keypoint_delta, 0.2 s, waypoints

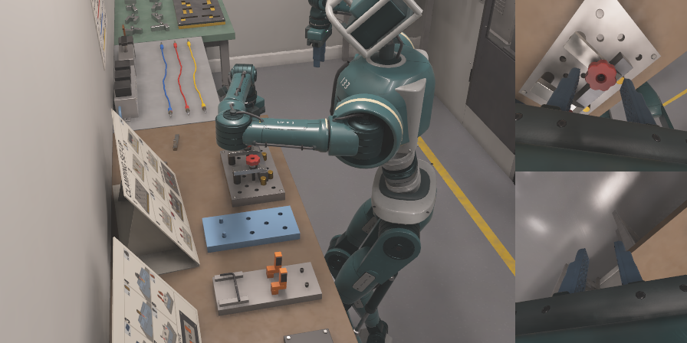R 173 881 1853, 0 100 0, -41 0 -91, 35. L -64 990 1567, 0 100 1, 75 -1 66, 55. Base. Camera 1108, -2 58 81, 100 3 0

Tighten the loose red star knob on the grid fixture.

R500500500500500500500500500 L504464497519500515482500483 B500500500
